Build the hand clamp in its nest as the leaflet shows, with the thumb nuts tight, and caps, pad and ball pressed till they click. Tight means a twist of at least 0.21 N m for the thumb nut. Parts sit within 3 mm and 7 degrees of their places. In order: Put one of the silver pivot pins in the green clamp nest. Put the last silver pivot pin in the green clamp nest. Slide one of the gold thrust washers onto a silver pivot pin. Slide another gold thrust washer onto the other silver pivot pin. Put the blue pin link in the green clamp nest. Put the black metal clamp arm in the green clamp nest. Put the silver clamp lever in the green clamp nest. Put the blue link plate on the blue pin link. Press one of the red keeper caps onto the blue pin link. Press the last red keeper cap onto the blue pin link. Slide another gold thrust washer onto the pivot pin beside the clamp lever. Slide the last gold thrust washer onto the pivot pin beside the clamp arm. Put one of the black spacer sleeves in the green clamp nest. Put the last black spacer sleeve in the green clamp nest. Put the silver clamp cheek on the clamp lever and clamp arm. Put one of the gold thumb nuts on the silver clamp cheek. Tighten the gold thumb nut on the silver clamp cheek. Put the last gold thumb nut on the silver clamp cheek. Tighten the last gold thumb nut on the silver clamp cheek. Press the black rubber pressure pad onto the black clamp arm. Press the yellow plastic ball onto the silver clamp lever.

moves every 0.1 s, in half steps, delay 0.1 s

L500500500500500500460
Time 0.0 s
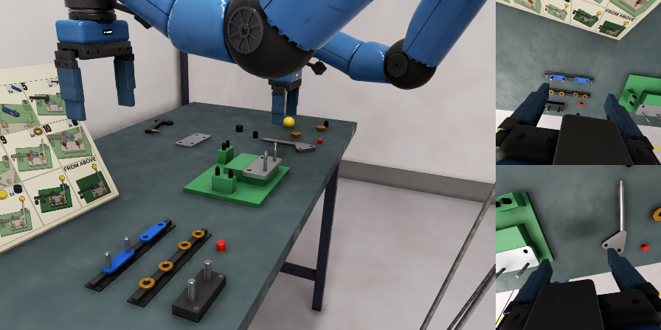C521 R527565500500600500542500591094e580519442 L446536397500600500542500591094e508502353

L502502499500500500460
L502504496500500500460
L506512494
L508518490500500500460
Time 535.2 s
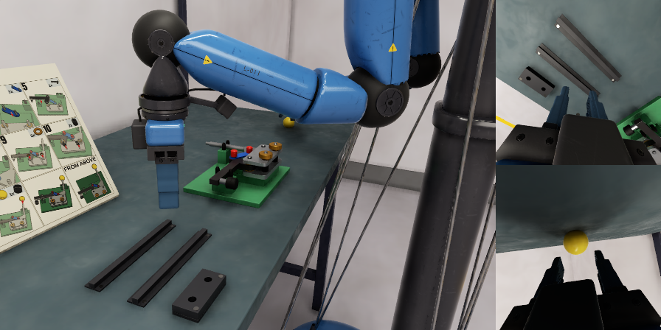C521 R539580578493547588400500492054e598525476 L473566382500600500483500599032e550526396

R500510500
R500510500
R499512498
R500512500
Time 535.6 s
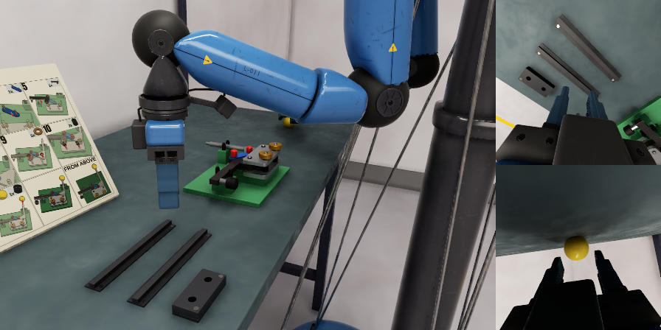C521 R538583578493547588400500492054e597525476 L473566382500600500483500599032e550526396

R500510500
R500510500
R498512501
R498512501
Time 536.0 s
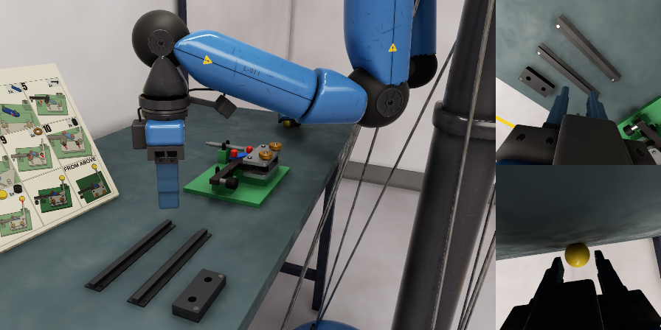C521 R538585578493547588400500492054e597525477 L473566382500600500483500599032e550526396

R500510500
R501508502
hold
R500502500
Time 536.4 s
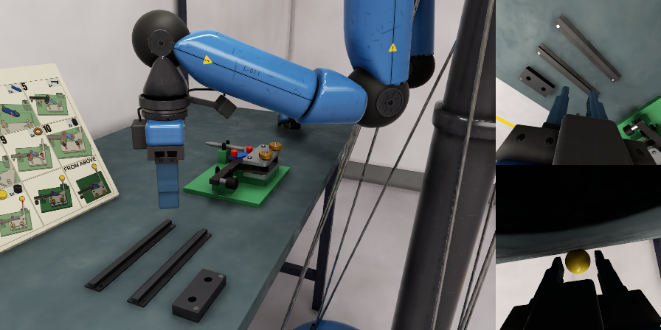C521 R538588578493547588400500492054e596525478 L473566382500600500483500599032e550526396

hold
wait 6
R501498502500500500460
R501498502500500500460
R500500500500500500460
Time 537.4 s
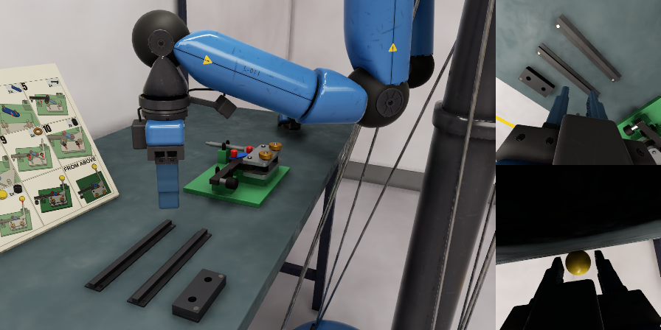C521 R538588578493547588400500492054e595525478 L473566382500600500483500599032e550526396

hold
hold
R500500500500500500460
hold
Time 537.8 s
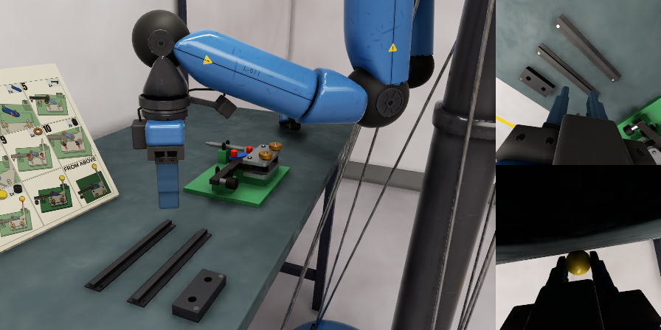C521 R538588578493547588400500492038e595525478 L473566382500600500483500599032e550526396

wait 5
R500498500
R500494500
R500490500
R500488500
R500484500
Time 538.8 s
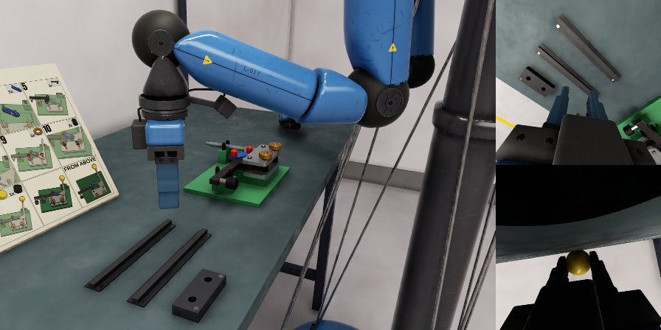C521 R538587578493547588400500492038e596525478 L473566382500600500483500599032e550526396

R500480500
R502476499
R502474499498498501500
R497474495496496498500
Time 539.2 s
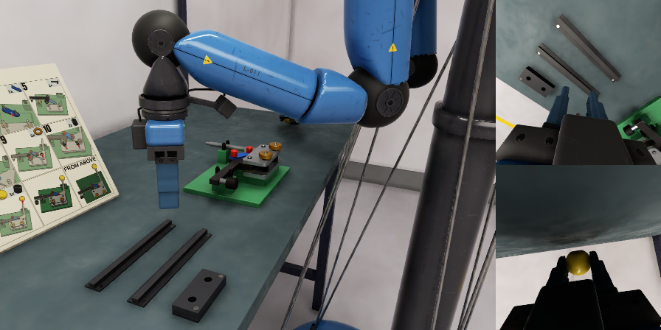C521 R538583578493547588400500492038e597525476 L473566382500600500483500599032e550526396

R489474491491494494500
R481480482487492492500
R472486473486492490500
R466494467485490488500
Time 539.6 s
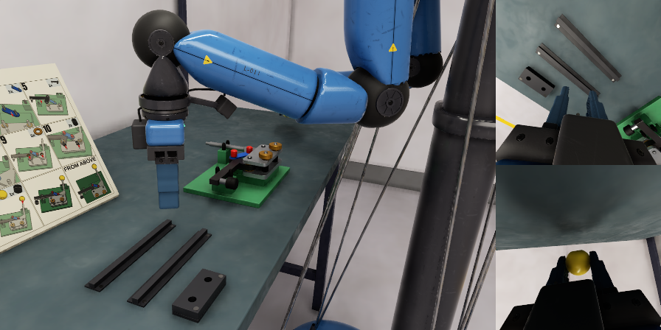C521 R536578576491553584401503487038e599524475 L473566382500600500483500599032e550526396

R462502465482488488500
R460504464481488486500
R458502465481488486500
R459504463480488487500
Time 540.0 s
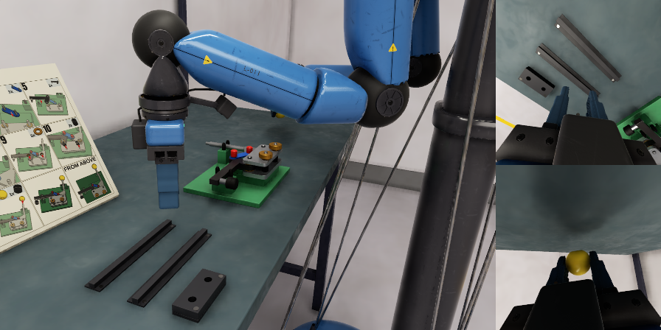C521 R529577569490562578403510479038e599525479 L473566382500600500483500599032e550526396

R458504461480488487500
R460504462480486484500
R463504462481486486500
R465504461480488487500
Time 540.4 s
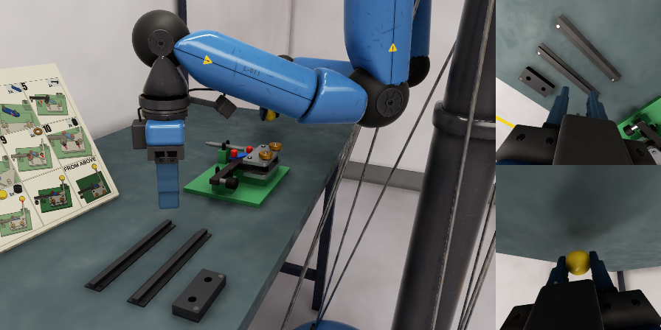C521 R519578559491575565407518467038e595526484 L473566382500600500483500599032e550526396

R462502460480488487500
R463502462481488486500
R465502461480488484500
R465500461478488485500
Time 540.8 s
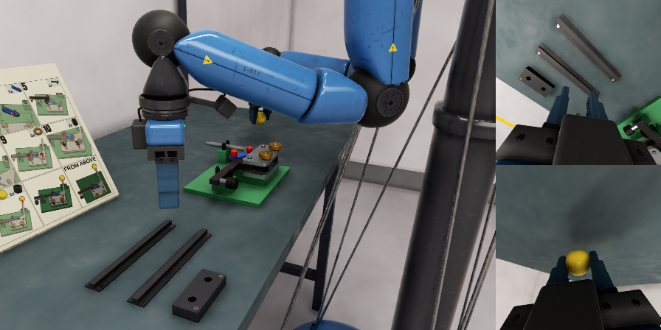C521 R511579551494585553413521455038e588527488 L473566382500600500483500599032e550526396

R464500464480488487500
R461502463480486487500
R462502460481486486500
R462502460481488486500
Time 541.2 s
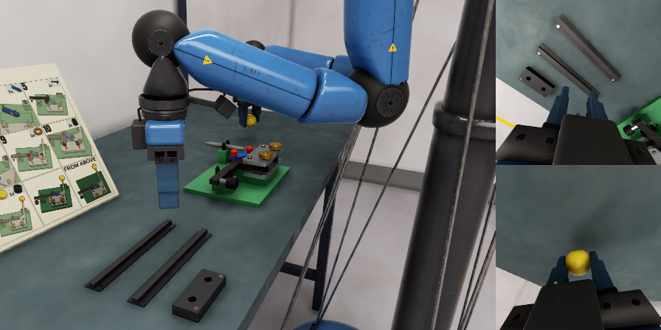C521 R504579543498591541419523445038e579527492 L473566382500600500483500599032e550526396

R460504461480488487500
R459502460478488485500
R459500460481488486500
R462500460481488486500
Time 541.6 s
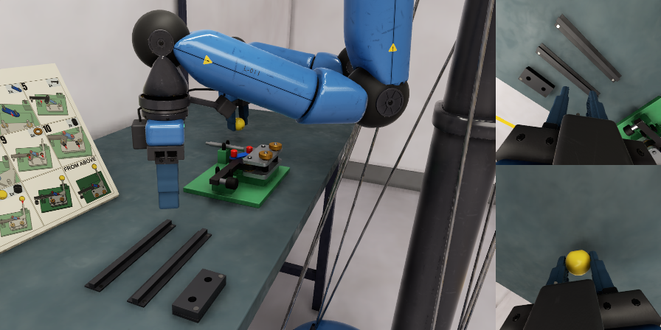C521 R494580533506597525429522433038e567526495 L473566382500600500483500599032e550526396

R466500460480488487500
R465500458480488487500
R465502458481488486500
R465500458481488486500
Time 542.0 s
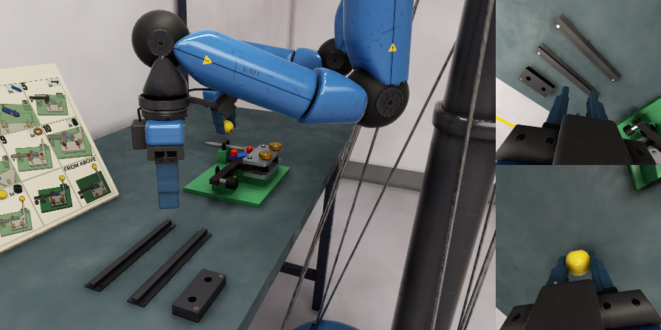C521 R486581524515598512438519424038e555523498 L473566382500600500483500599032e550526396

R464500459480488487500
R466498460480488487500
R471498459481488486500
R475498459481488486500
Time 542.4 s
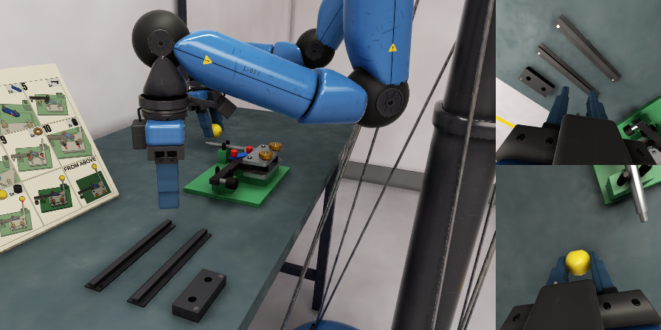C521 R478581515525597499448513416038e542518499 L473566382500600500483500599032e550526396

R479500457481488489500
R482500454483490489500
R486500457485490488500
R489498462486490490500
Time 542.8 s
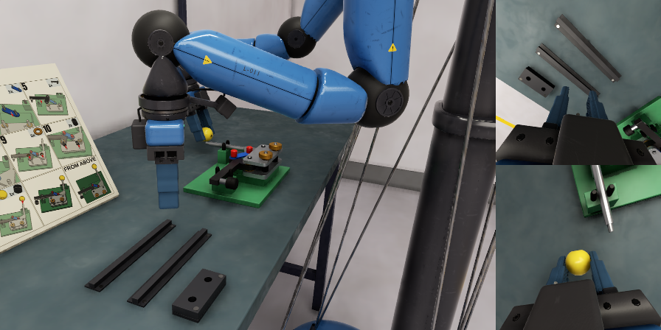C521 R474581505536593489456506410038e530512499 L473566382500600500483500599032e550526396

R494498466487492492500
R495500470491496494500
R492500474496498498500
R490500478
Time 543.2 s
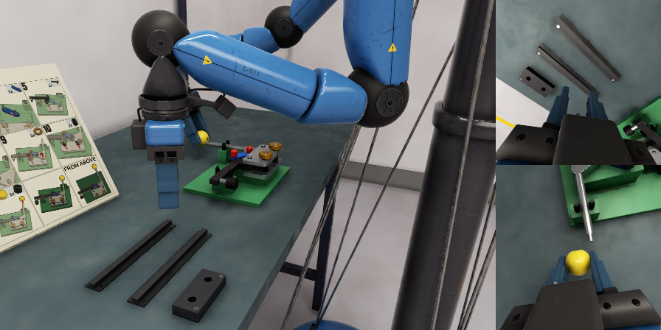C521 R472581497543589483462501408038e523506498 L473566382500600500483500599032e550526396

R492500481498500501500
R495498484
R497498488
R497500492
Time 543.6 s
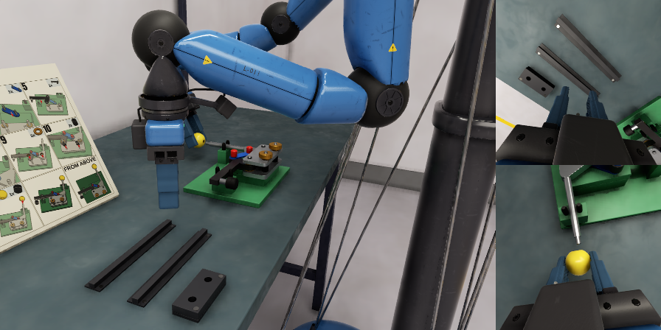C521 R470581493543589482462500407038e521505497 L473566382500600500483500599032e550526396

R499500496
R501498497
hold
hold
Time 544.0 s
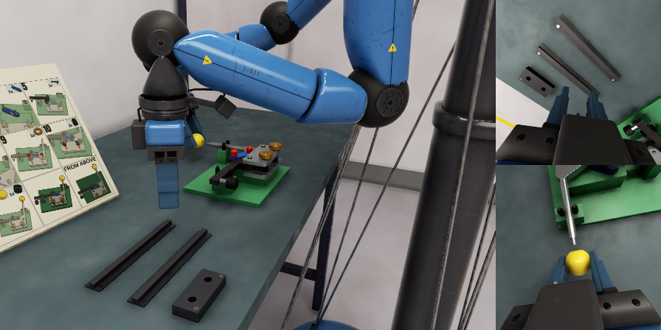C521 R470581492543589482462500407038e520504496 L473566382500600500483500599032e550526396

R503500501
R506500501
R508500502
R507500500
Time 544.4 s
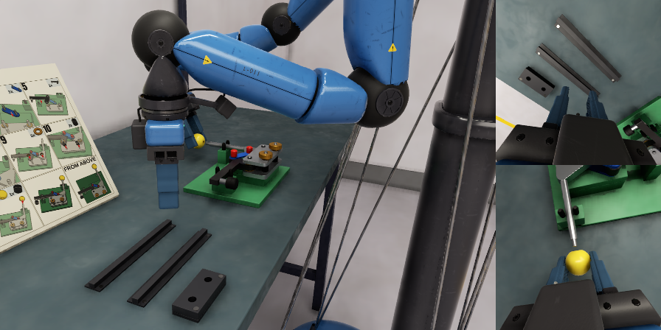C521 R470581492543589482462500407038e521505496 L473566382500600500483500599032e550526396

R506500498
hold
hold
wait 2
R502500499
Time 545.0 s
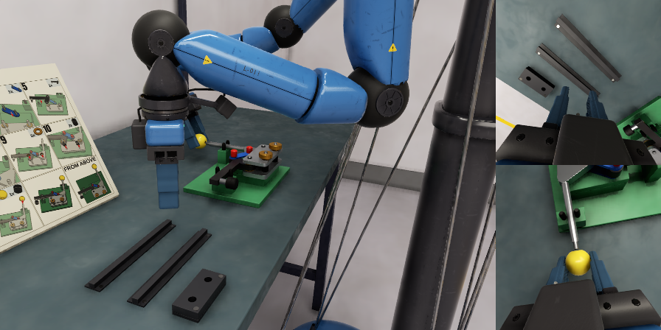C521 R471581492543589482462500407038e523506496 L473566382500600500483500599032e550526396

R503500498
R505498497
R506498498
hold
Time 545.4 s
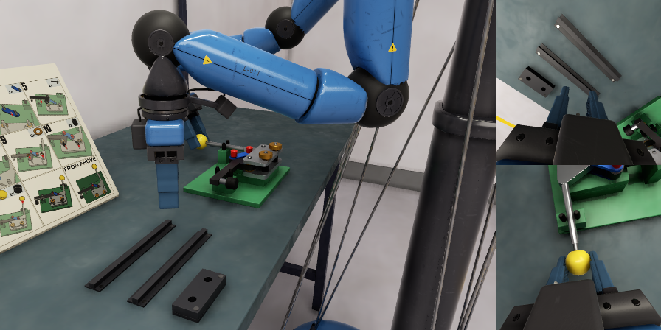C521 R472581491543589482462500407038e524507496 L473566382500600500483500599032e550526396

R506500498
R508500497
R507498496
R505498497
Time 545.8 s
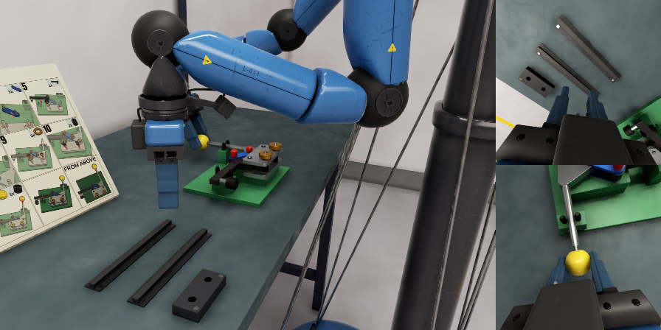C521 R473581491543589482462500407038e525508495 L473566382500600500483500599032e550526396

R506500498
hold
R503498498
R503498498
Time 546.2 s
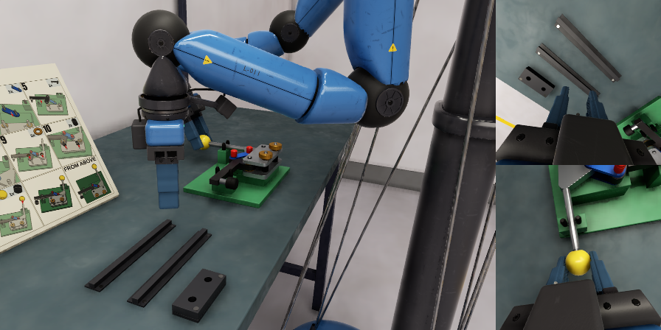C521 R474581490543589482462500407038e526509495 L473566382500600500483500599032e550526396

R506498498
R506498498
R505498497
R507498496
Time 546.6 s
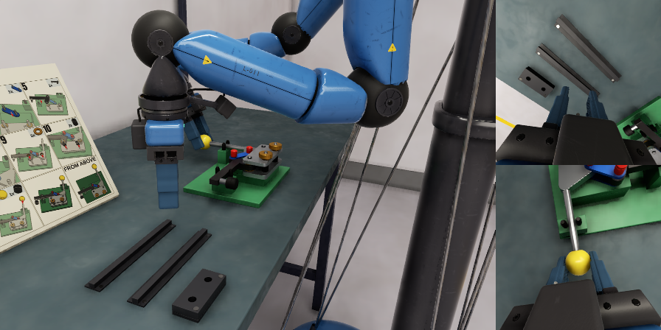C521 R475581490542589482462500407038e527510495 L473566382500600500483500599032e550526396

R509500496
R509500496
hold
hold
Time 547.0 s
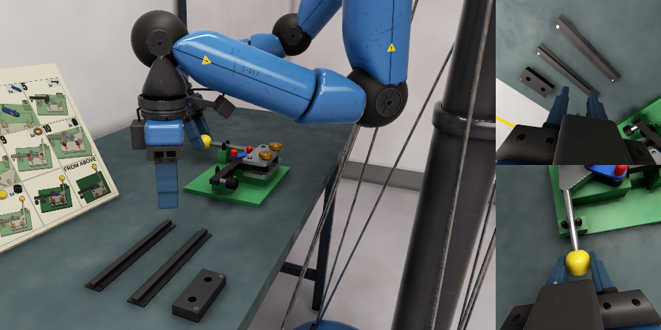C521 R475581490542589483462500407038e528511495 L473566382500600500483500599032e550526396

hold
R508500497
R505500497
R503500498
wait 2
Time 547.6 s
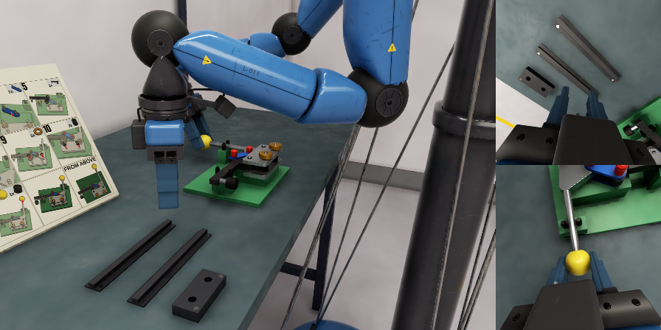C521 R475581490543589483462500407038e528510495 L473566382500600500483500599032e550526396

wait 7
R503500498
R502500499
hold
hold
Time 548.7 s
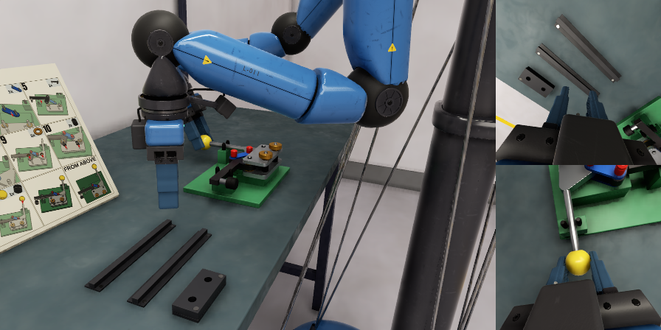C521 R475581490543589482462500407038e527510495 L473566382500600500483500599032e550526396

R500500500
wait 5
R499498498
hold
hold
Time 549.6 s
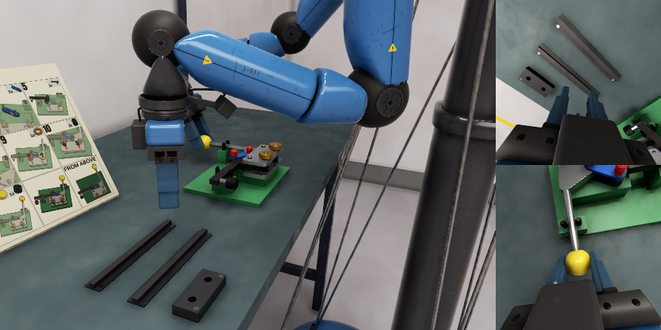C521 R475582490543589482463500407038e527510495 L473566382500600500483500599032e550526396

hold
hold
R500498500
R498498501
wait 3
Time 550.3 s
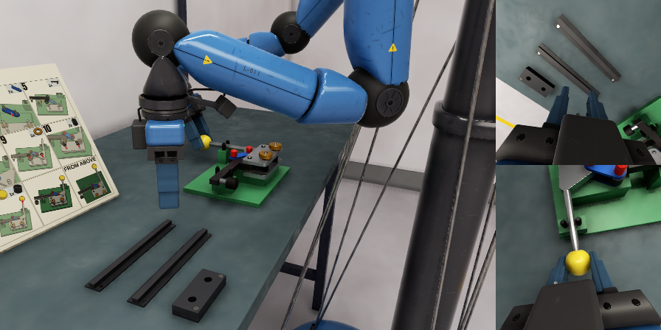C521 R475581490543589482463500407038e527510495 L473566382500600500483500599032e550526396

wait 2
R498498501
hold
R497498499
R496500501
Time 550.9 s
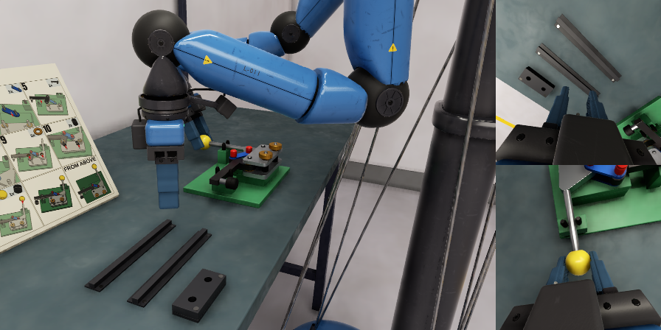C521 R475581490543589482462500407038e527509495 L473566382500600500483500599032e550526396

hold
R500498500
hold
hold
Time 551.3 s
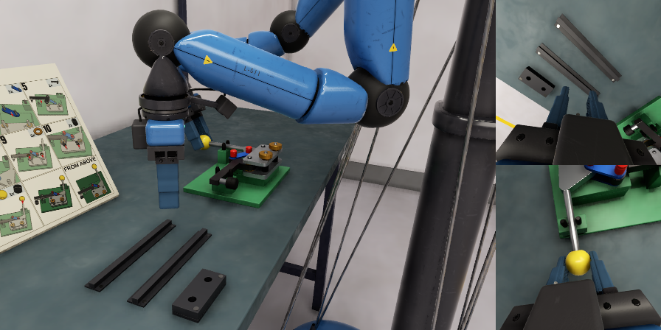C521 R474581490543589482463500407038e526509495 L473566382500600500483500599032e550526396

hold
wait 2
R500500500500500500518
hold
hold
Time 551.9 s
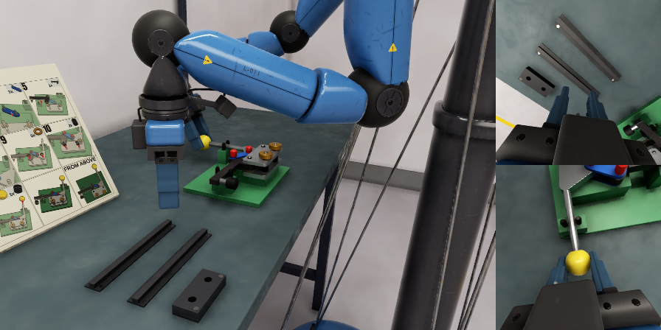C521 R474582490543589482463500407038e526509495 L473566382500600500483500599032e550526396

R500498500
hold
hold
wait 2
R498498501
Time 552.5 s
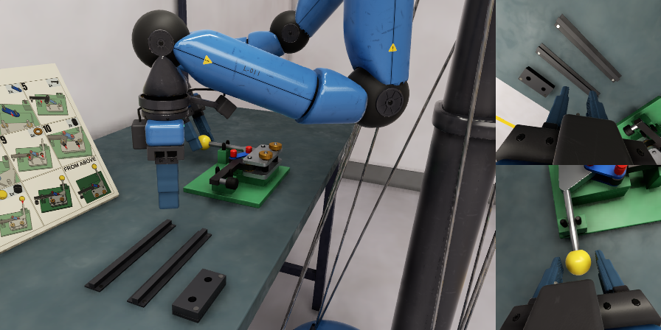C521 R474581490543589482463500407056e526509495 L473566382500600500483500599032e550526396

R494494502
R488488503
R483484507
R477482508501502502500
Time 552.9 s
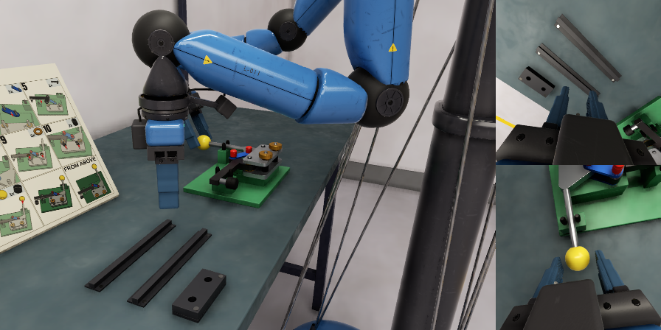C521 R473580491543589482463500407056e525508495 L473566382500600500483500599032e550526396

R472478511502504503500
R464470514504510507500
R464468519509516511500
R478472529510516512500
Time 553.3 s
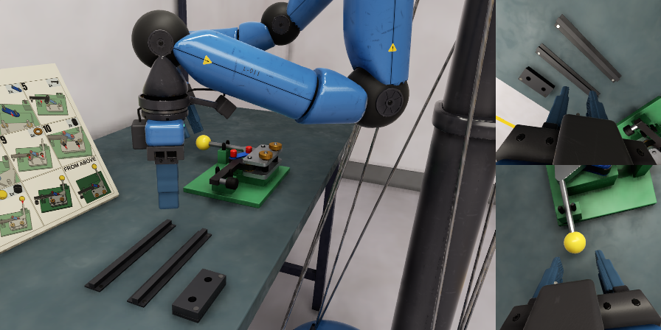C521 R465574494538591483457501410056e521505497 L473566382500600500483500599032e550526396

R498480540509516511500
R513488549509518511500
R525494553510518512500
R530498552510518512500
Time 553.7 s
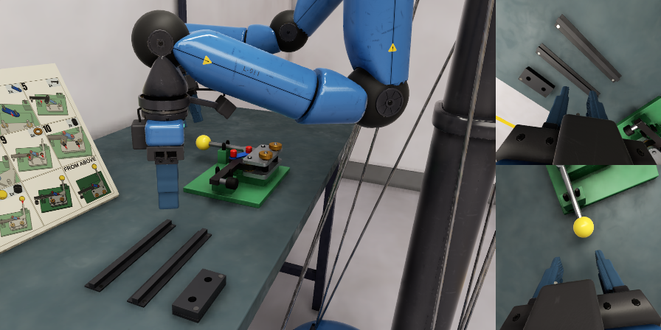C521 R465570503528595485445503416056e526509499 L473566382500600500483500599032e550526396

R530498552510520512500
R530498552510520512500
R530498552510518512500
R529498555510518512500
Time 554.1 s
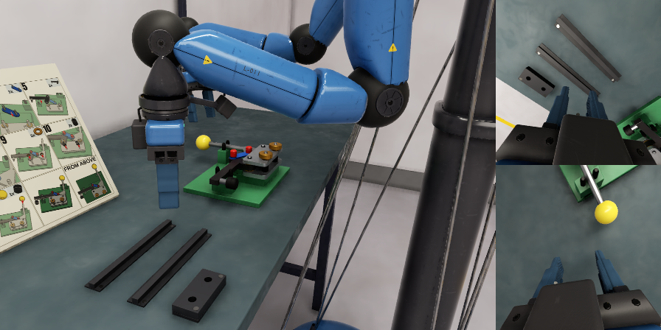C521 R472570515516598490433503426056e538516501 L473566382500600500483500599032e550526396

R529496555510518512500
R530494552510518512500
R529494551510518512500
R527494549509516511500
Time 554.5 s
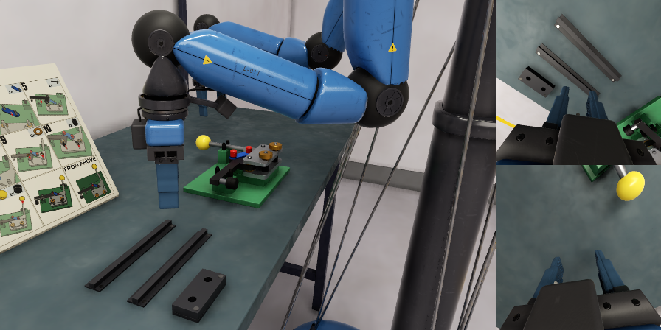C521 R478569527505600496423501436056e549521502 L473566382500600500483500599032e550526396

R526494547508512509500
R525496541505508504500
R521498536
R519500528
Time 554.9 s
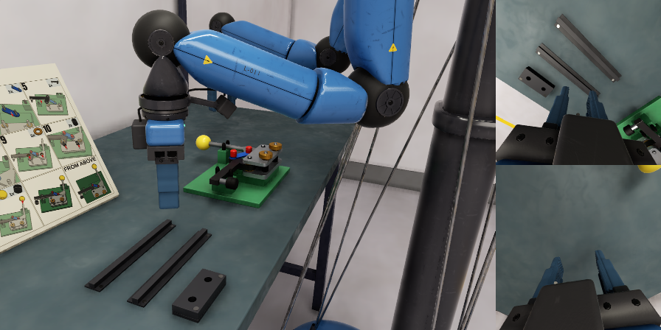C521 R484568537500600500418500443056e555523503 L473566382500600500483500599032e550526396

R516500521
R512500514
R505500508
hold
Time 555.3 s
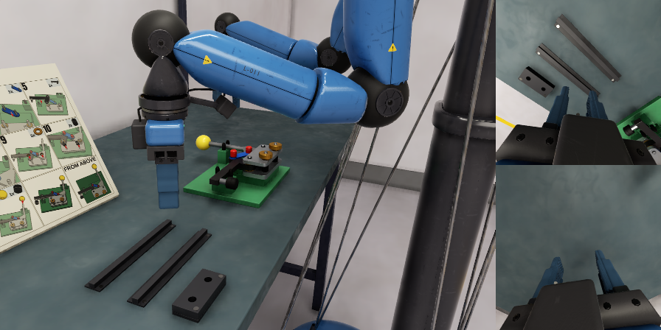C521 R487568541500600500418500442056e556523504 L473566382500600500483500599032e550526396

hold
hold
hold
hold
